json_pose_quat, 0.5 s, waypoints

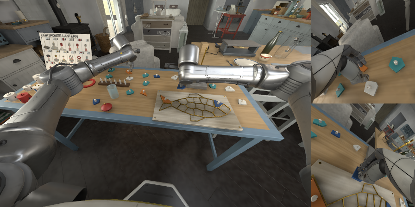R 679 -80 72, 1 -6 -100, 99 -16 2, 2, tips 17 39 134, 26 58 136, 7 56 135, -12 47 61. L 865 290 61, 5 0 -100, -96 -27 -5, 35, tips 14 -25 134, 26 -76 136, 7 -76 136, -11 -43 71. Base. Head 7 45. Camera 137 11 441, 69 9 -72, 13 -99 0
{"right": {"position": [0.679, -0.080, 0.072], "rotation": [0.028, 0.761, 0.647, -0.014], "gripper": 0.002, "thumb": [0.017, 0.039, 0.134], "index": [0.026, 0.058, 0.136], "middle": [0.007, 0.056, 0.135], "ring": [-0.012, 0.047, 0.061]}, "left": {"position": [0.865, 0.290, 0.061], "rotation": [0.018, -0.798, 0.602, -0.021], "gripper": 0.035, "thumb": [0.014, -0.025, 0.134], "index": [0.026, -0.076, 0.136], "middle": [0.007, -0.076, 0.136], "ring": [-0.011, -0.043, 0.071]}, "base": [0.000, 0.000, 0.000], "head": [0.126, 0.792]}

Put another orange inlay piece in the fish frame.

{"right": {"position": [0.632, -0.088, 0.071], "rotation": [0.056, 0.904, 0.424, -0.032], "gripper": 0.000, "thumb": [0.018, 0.052, 0.130], "index": [0.024, 0.050, 0.133], "middle": [0.006, 0.050, 0.132]}, "left": {"position": [0.917, 0.343, 0.043], "rotation": [0.027, -0.805, 0.592, -0.019], "thumb": [0.014, -0.025, 0.135], "index": [0.026, -0.077, 0.135], "ring": [-0.011, -0.044, 0.070]}, "base": [0.000, -0.001, 0.000]}
